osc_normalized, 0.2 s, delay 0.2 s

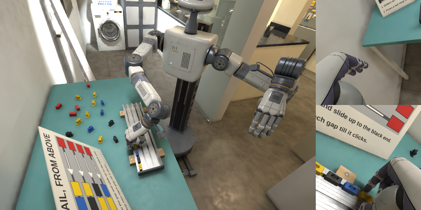R 658 71 40, 0 0 -100, 76 -65 0, 8, tips 15 30 124, 15 64 126, 7 43 70, -10 41 62, -22 40 56. L 407 463 240, 0 0 -100, -100 0 0, 96, tips 15 12 123, 21 -106 124, 4 -106 125, -13 -107 122, -28 -104 102. Base. Camera 973 347 663, -66 -37 -66, -54 84 7

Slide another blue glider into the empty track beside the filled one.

[-0.002, -0.002, 0.061, 0.000, 0.000, 0.000, 0.80, -0.001, -0.013, 0.000, 0.001, 0.010, -0.003, -0.006, -0.002, 0.008, 0.000, 0.000, 0.007, 0.000, 0.000, 0.000, 0.000, 0.000, 0.000, 0.000, 0.000, 0.000, -1.00, 0.000, 0.000, 0.000, 0.000, 0.000, 0.000, 0.000, 0.000, 0.000, 0.000, 0.000, 0.000, 0.000, 0.000, 0.000, 0.000, 0.000, 0.000]
